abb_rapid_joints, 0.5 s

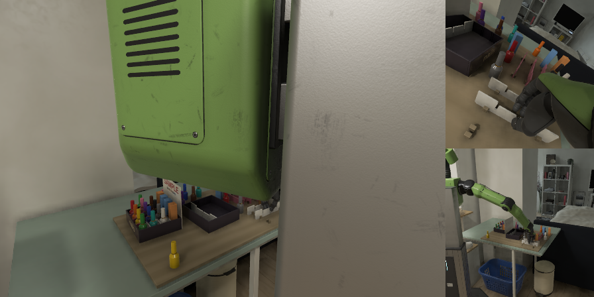R joints -50 66 58 22 87, 181 -652 859, 3 8 -100, 92 -39 0, 10, tips 15 35 124, 24 61 125, 6 60 125, -10 41 65. Torso joints 840. Base. Camera -97 233 1310, 48 -85 -22, -87 -49 0
MoveAbsJ [-49.6,65.8,57.5,21.8,87.1], vmax, fine, tool0;
g_MoveTo 10.3;
Set_thumb [15.3,35.4,123.5];
Set_index [23.5,61.1,124.7];
Set_middle [6.1,60.3,124.7];
Set_ring [-9.7,40.6,64.9];
Set_torso [839.6];
Set_base [0.0,0.0,0.0];

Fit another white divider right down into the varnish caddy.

MoveAbsJ [-49.1,65.3,57.8,20.5,85.7], vmax, fine, tool0;
g_MoveTo 6.3;
Set_thumb [15.3,32.3,124.5];
Set_index [23.6,53.4,125.6];
Set_middle [6.1,51.7,125.5];
Set_ring [-9.9,40.2,66.3];
